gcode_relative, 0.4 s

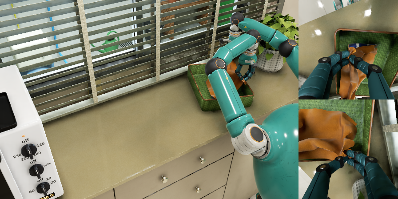R 637 -178 151, -1 0 -100, 93 -37 -1, 0, tips 0 -8 146, 12 4 147, -12 3 146. L 449 -97 153, 0 -1 -100, 37 93 -1, 0, tips 0 11 146, 12 -5 147, -12 -5 147. Base. Camera -446 983 1055, 68 -39 -62, -50 -86 -1

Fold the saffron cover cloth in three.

T1 G91 G1 X2.1 Y4.9 Z-1.3 A0.0 B0.0 C0.0 S0.5
T2 G91 G1 X1.9 Y5.6 Z-0.6
